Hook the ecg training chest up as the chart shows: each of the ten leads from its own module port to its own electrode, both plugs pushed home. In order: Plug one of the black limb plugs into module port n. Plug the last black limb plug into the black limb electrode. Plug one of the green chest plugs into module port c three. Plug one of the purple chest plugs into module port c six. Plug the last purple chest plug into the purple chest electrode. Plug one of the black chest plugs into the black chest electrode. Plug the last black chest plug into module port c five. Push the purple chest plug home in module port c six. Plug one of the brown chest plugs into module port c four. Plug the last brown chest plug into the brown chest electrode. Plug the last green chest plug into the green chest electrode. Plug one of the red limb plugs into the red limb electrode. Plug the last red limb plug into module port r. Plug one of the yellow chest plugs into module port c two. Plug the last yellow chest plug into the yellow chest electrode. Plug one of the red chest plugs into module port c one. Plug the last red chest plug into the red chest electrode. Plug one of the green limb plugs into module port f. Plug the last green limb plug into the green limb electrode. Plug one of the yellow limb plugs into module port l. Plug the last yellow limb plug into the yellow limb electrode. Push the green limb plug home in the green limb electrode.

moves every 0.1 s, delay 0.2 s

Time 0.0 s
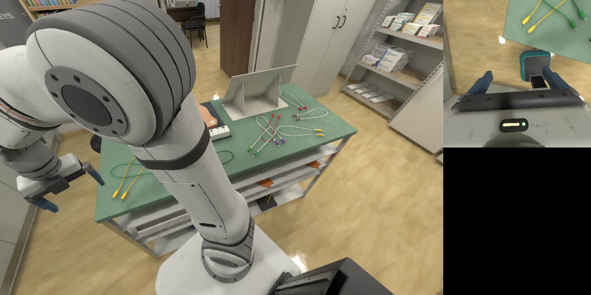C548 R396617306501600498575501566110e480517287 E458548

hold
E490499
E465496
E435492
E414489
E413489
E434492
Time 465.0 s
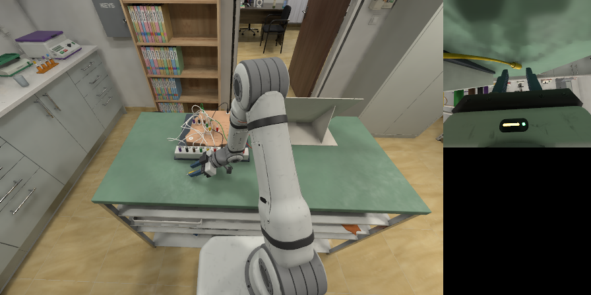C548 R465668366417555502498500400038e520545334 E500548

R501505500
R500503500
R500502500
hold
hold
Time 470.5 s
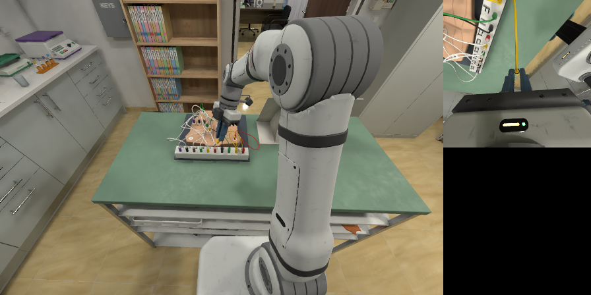C548 R497620371475593472554489417011e529522302 E500548

R516482504510496485500
R516483504511496486500
R515483505512496487500
R516483505512497487500
R515483505513498487500
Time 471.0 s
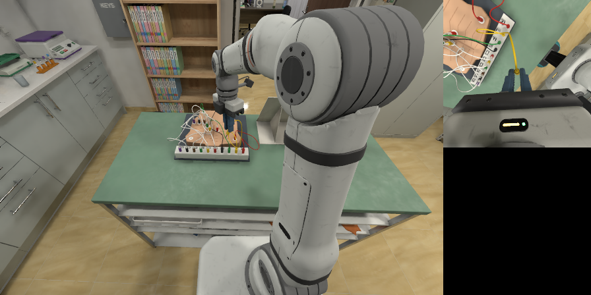C548 R506610373504599488559488420011e529518293 E500548

R515483505513498487500
R515483504514498488500
R515484504514499489500
R512482509514500489500
R507481517514500490500
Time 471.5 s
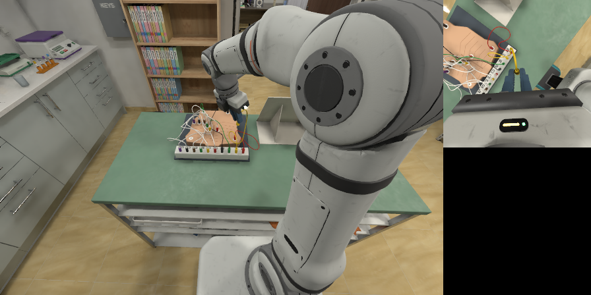C548 R516600376529595514561493421011e531516282 E500548

R495483530511501492500
R484485540506503495500
R477488545503504498500
R475491543501504499500
R471499536501504500500
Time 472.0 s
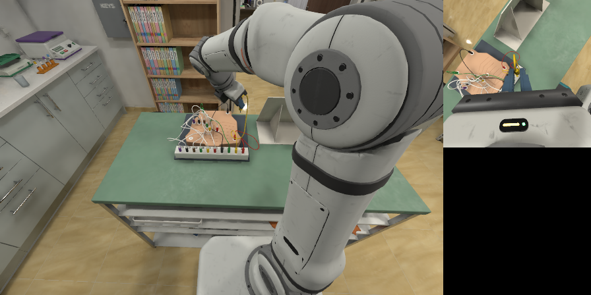C548 R516591389544584532558500419011e528517286 E500548

R464509530501503500500
R460517520500503500500
R459522510500503500500
R459526505501503500500
R459528504501503500500
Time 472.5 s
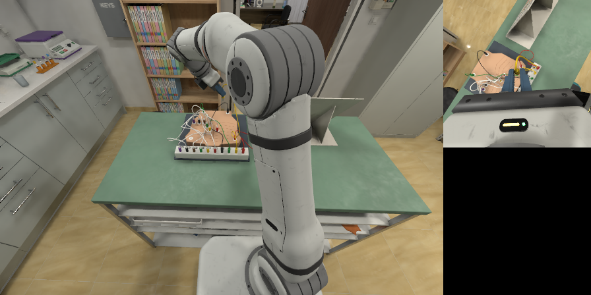C548 R499592406547583529552500415011e515526306 E500548

R459528504500502501500
R459527504500502501500
R458526505500503500500
R457527506500503500500
R461526505500502500500
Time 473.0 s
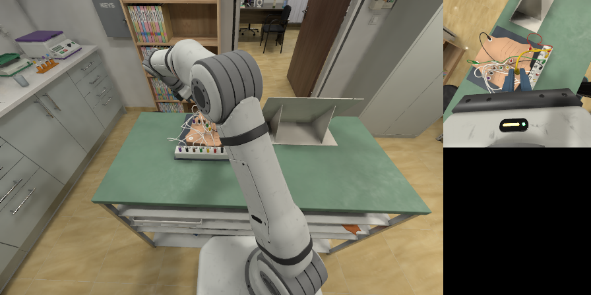C548 R479605409548583527548501412011e500537316 E500548

R467522502500502500500
R476515501
R484510502
R493505501
hold
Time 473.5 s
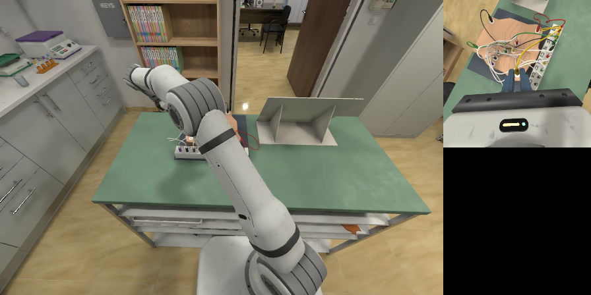C548 R458619411550583525544501410011e487552324 E500548

hold
hold
R501506500
R501514500
R500522501
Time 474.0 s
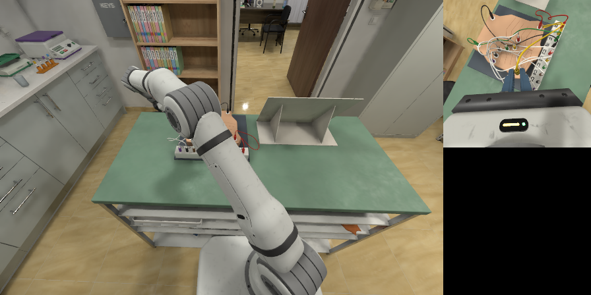C548 R456620412549583525544501410011e485554325 E500548

R499527502
R500530502500501501500
R501531501
R502531499
R503530498
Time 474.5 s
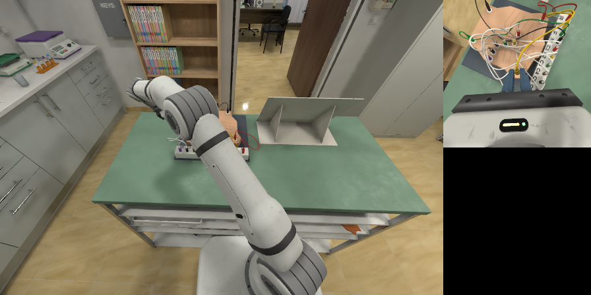C548 R456632412549583524543501410011e484557327 E500548

R506527500
R508521504
R508514504
R506508503
R503503501
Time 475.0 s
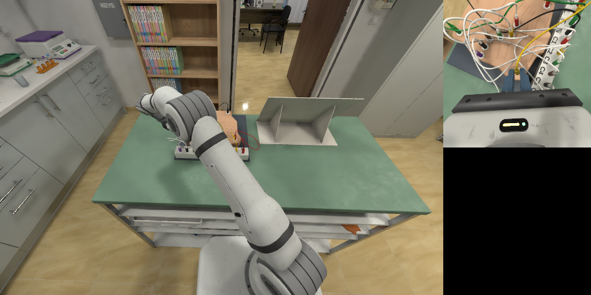C548 R458647413549584524543501410011e483561330 E500548

R501501500
hold
hold
hold
R500502499
R500505499
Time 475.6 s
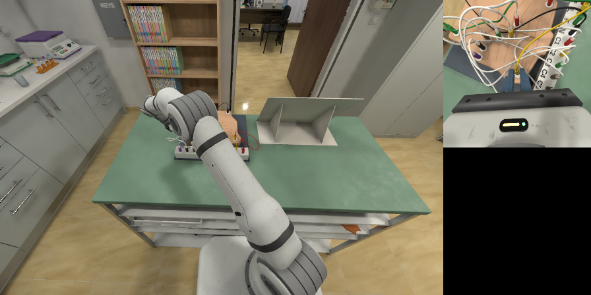C548 R460650413549584524543501410011e484562330 E500548

R500506499
R499505499
R499504499
R499503500
R500503500
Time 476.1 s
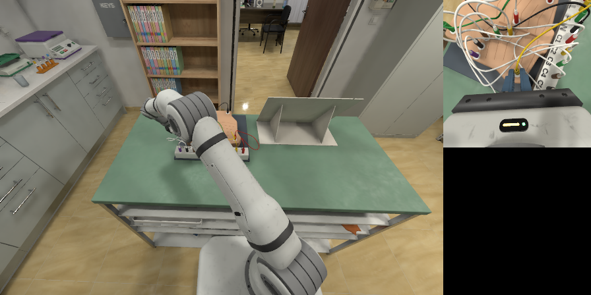C548 R460652413549584524543501410011e483563331 E500548

R500503500
R500504499
R500504499500500500500
hold
hold
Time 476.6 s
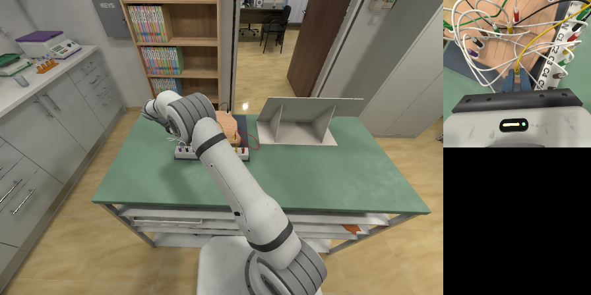C548 R460654413549583525543502410011e483564331 E500548

hold
R500503500
R500505500
R500507500
R500508500
R500509500
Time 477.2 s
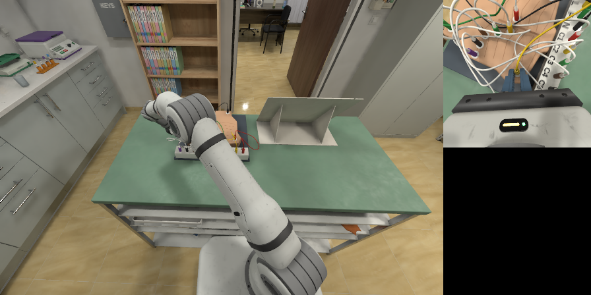C548 R460655413549583525543502410011e482564331 E500548

R500510500
R500510500
R500512500
R500514500
R500516500
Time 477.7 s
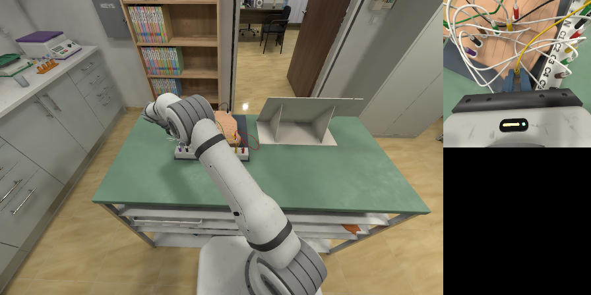C548 R459656414550583525543502410011e482565332 E500548

R500517500
hold
hold
hold
hold
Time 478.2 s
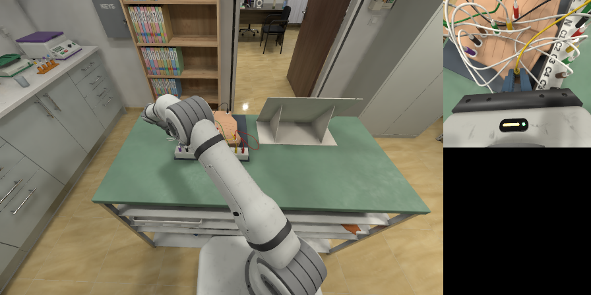C548 R459657414550582526543502410011e481566333 E500548

R500508500
R501503499
R500499499
R500495499
hold
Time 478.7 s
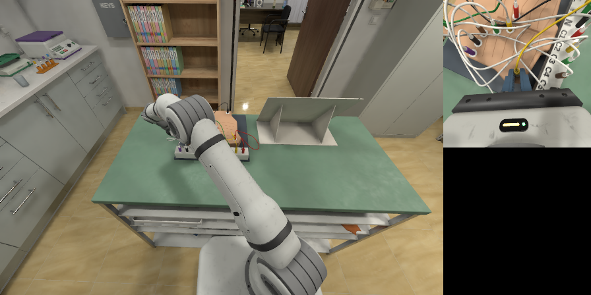C548 R460657413550583525543502410011e482565331 E500548

R500495498
R500495498
hold
hold
R500500498
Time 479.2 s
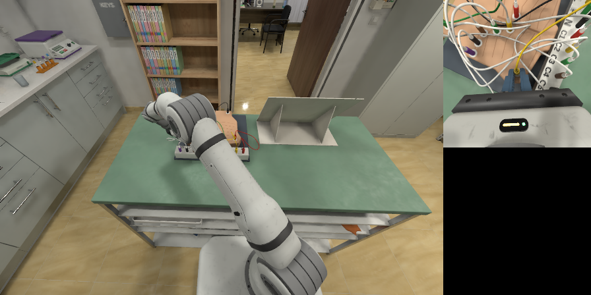C548 R460656413549584525543502410011e483564331 E500548

R500503498
R500507498
R500510499
R500510499
hold
R500506499
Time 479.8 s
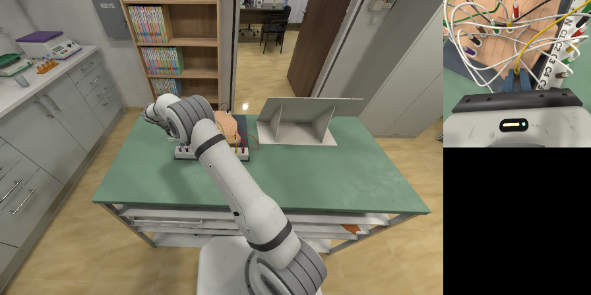C548 R459657414550583526543502410011e482565332 E500548

R499503498
R500501498
R500500498
hold
hold
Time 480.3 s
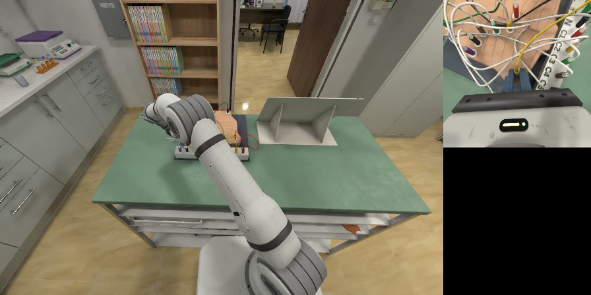C548 R460657413549583525543502410011e482565331 E500548

hold
R500500498499500500514
R500500498499500500511
hold
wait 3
R499498499
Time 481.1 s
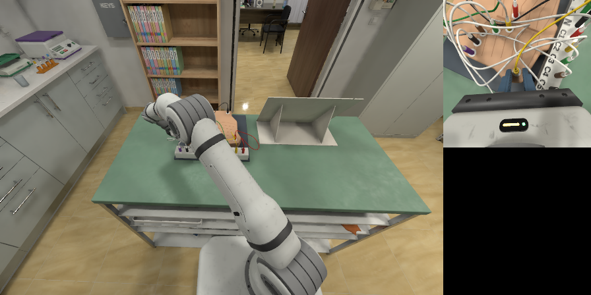C548 R460657413549584525543501410022e482565331 E500548

R496493498
R493488497
R491485495
R492485495
R494488495
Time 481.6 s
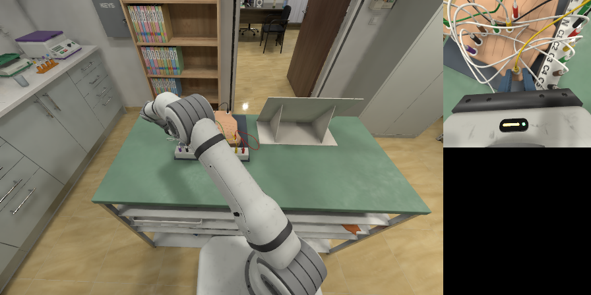C548 R458654412549584525543501410022e482564331 E500548

R496492497
R497496498
R499499500
hold
hold
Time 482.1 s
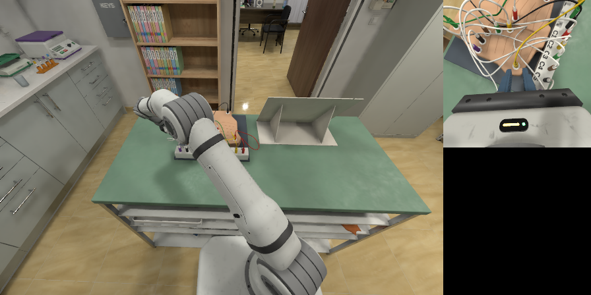C548 R455649410549584525543501410022e481562329 E500548

hold
R499489499500500500540
R497477498500500500540
R495463498501500500540
R495454496501499500540
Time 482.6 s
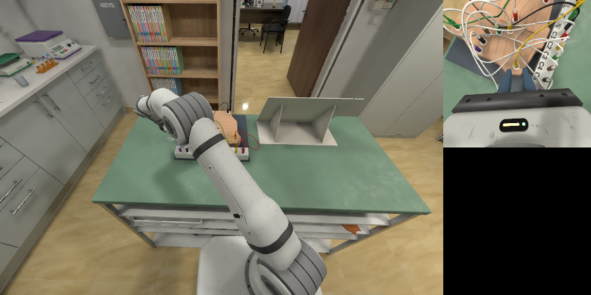C548 R455646410549584525543501410022e481562328 E500548

R502452489500496500540
R511455480501493499540
R520465472502489498540
R525475467502485498538
R528481464502484497500
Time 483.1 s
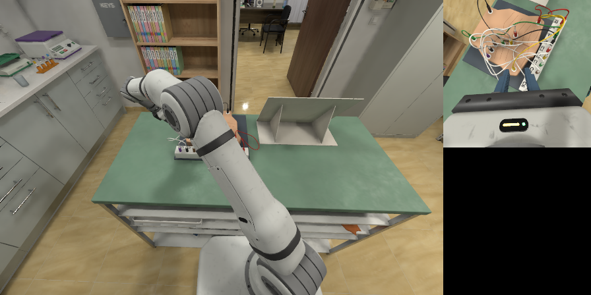C548 R456623404548583530550503414037e486549320 E500548

R530483464503484497500
R532485464502484497500
R533486464502483498500
R533486465502483498500
R532487465502484497500
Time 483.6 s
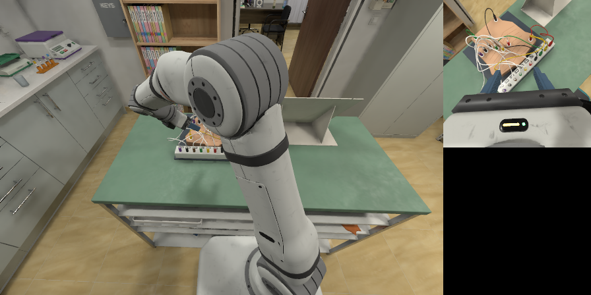C548 R471613384539579547574503433070e504526298 E500548

R529487468502486497500
R524487472502488498500
R518490479501491499500
R512495487500495499500
R506498495500498499500
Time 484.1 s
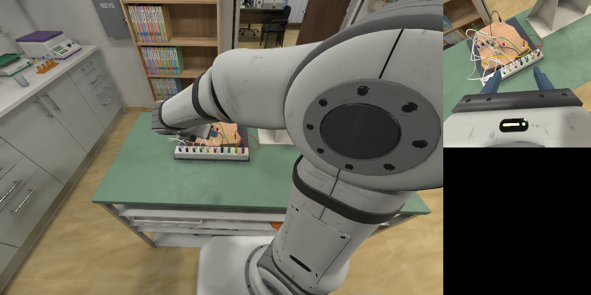C548 R485606367527575560590503456070e526515275 E500548

R501500499500499499500
hold
hold
hold
hold
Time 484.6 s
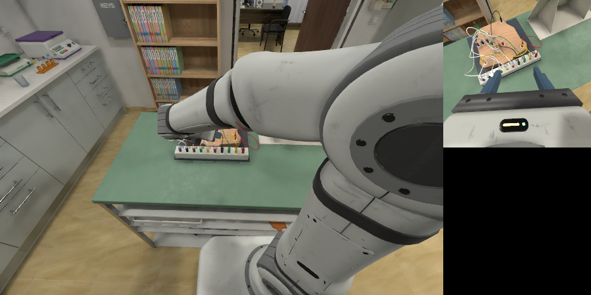C548 R488605364526574562591502460070e531514270 E500548

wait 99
R500500508497498499460
R499501518493497498460
R498504531489495497460
R497507539487492496500
R496507542486490497460
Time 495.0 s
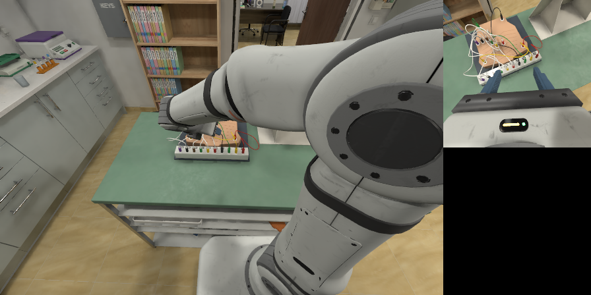C548 R487606368526577558592498462069e529515273 E500548

R496506542487489499500
R496506542488488500500
R495507543488487501500
R495507543490485502500
R495506542491484503500
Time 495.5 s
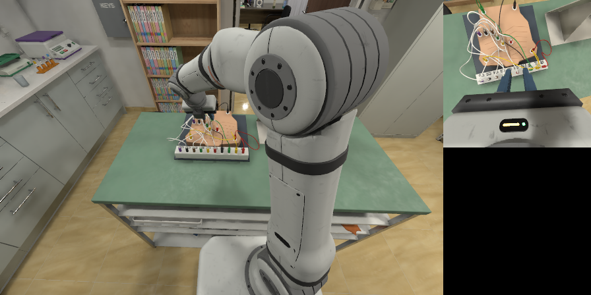C548 R485610392519590540598487483021e521519291 E500548

R496505541493484504500
R496507542495484505500
R497508542497484506500
R496507541498484506500
R496505539500483506500
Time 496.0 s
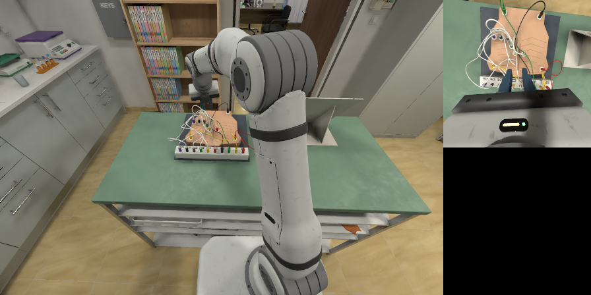C548 R482614413502596529599494513020e518528311 E500548

R495505539502483507500
R496505539504484507500
R498505539505484506500
R498506539507485506500
R497508538508485506500
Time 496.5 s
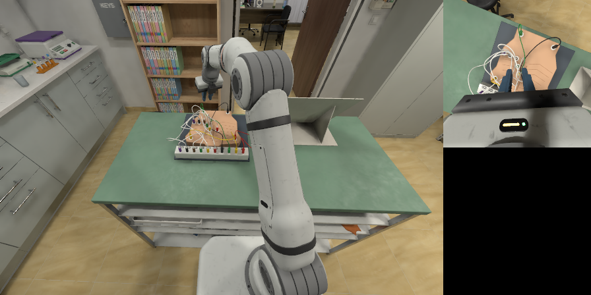C548 R480617434482594529590504543020e519539328 E500548

R497508537509486506500
R496510536510487505500
R494519533510488504500
R492531528509491504500
R493540520505495502500
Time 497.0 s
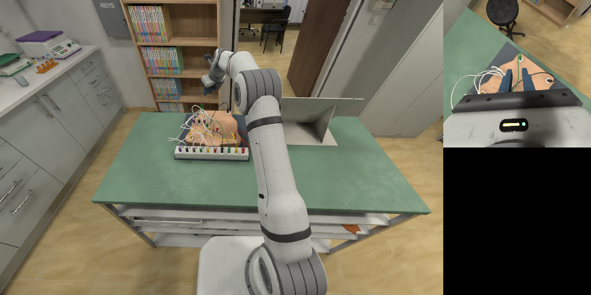C548 R479621452466587534577505564020e521553342 E500548

R494543512
R494541507501500500500
R494537504
R496528502
R497518501
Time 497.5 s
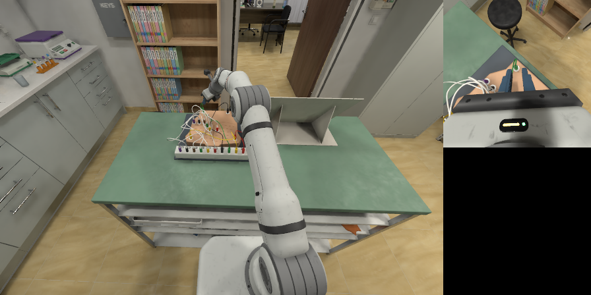C548 R475641462460583538571502571020e520569351 E500548

R498508500
R499503499
R500501499
hold
hold
